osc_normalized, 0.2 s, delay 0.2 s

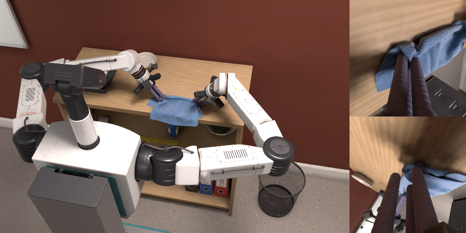R 603 -242 418, 29 54 -79, -36 -70 -62, 24. L 600 -66 405, -1 -53 -85, -2 -85 53, 8. Camera -610 -492 1731, 63 19 -75, 23 -97 -6

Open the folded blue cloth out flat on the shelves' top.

[-0.001, 0.003, -0.008, 0.000, 0.000, 0.000, 0.58, 0.000, 0.000, 0.000, 0.000, 0.000, 0.000, 0.93]
